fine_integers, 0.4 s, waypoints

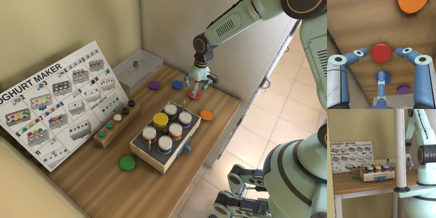R 466 -92 867, 0 0 -100, 64 77 0, 69, tips 0 -43 147, 36 21 147, -37 21 146. Base. Camera 221 545 1527, 34 -53 -78, -81 -59 4
46588,-9158,86652,10608,29544,18,6904,0,-4257,14684,3647,2101,14669,-3718,2138,14627,0,0,0

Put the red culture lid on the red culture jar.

46496,-9057,84112,10739,29507,28,6909,0,-4281,14688,3672,2126,14674,-3749,2100,14633,-1,8,0
